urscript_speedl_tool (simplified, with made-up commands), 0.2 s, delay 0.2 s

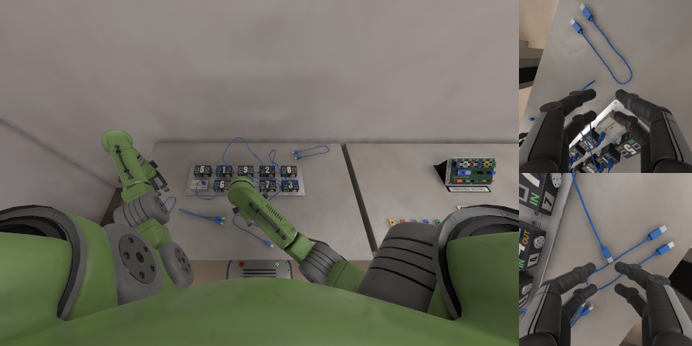R -44 747 216, 5 100 0, 45 -2 -89, 27, tips 18 -21 147, 18 21 147, -18 21 147, -18 -21 147. L -430 697 318, 20 95 -24, -56 31 77, 27, tips 19 21 146, 18 -22 146, -18 -21 146, -18 21 146. Base. Head 0 60. Camera 839, 0 87 49, 100 0 0

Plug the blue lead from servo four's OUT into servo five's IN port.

right: speedl(in_tool([-0.007, 0.030, 0.070, 0.09, -0.08, -0.96]), a=5)
right: rq_move(201)
right: set_thumb([0.000, 0.000, 0.000])
right: set_index([0.000, 0.000, 0.000])
right: set_middle([0.000, 0.000, 0.000])
right: set_ring([0.000, 0.000, 0.000])
left: speedl(in_tool([0.000, 0.000, 0.000, 0.00, 0.00, 0.00]), a=5)
left: rq_move(201)
left: set_thumb([0.000, 0.000, 0.000])
left: set_index([0.000, 0.000, 0.000])
left: set_middle([0.000, 0.000, 0.000])
left: set_ring([0.000, 0.000, 0.000])
set_base([0.000, 0.000, 0.00])
set_head([0.00, 0.00])
